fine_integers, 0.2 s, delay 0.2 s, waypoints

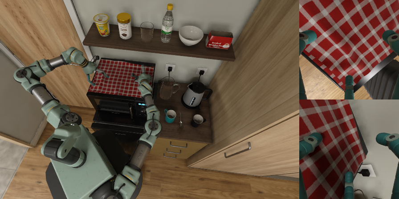R 626 365 289, 50 76 -42, 84 -30 45, 100, tips 0 -58 147, 50 29 146, -50 29 147. L 342 515 305, 33 -21 -92, 58 -72 38, 119, tips 0 68 146, 58 -34 147, -59 -34 147. Camera 174 -247 1173, 34 39 -86, 79 -62 3
62645,36518,28864,-17842,-16884,-15273,9961,0,-5787,14729,4996,2898,14645,-5005,2889,14750,34209,51539,30525,26283,9664,3538,11947,0,6795,14649,5832,-3352,14692,-5893,-3391,14657

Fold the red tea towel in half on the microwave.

62719,36576,28430,-17869,-16907,-15252,10380,0,-6086,14731,5011,2862,14634,-5521,2795,14746,33355,51283,29973,25413,10447,2410,11968,0,6834,14706,5856,-3377,14687,-5909,-3371,14693
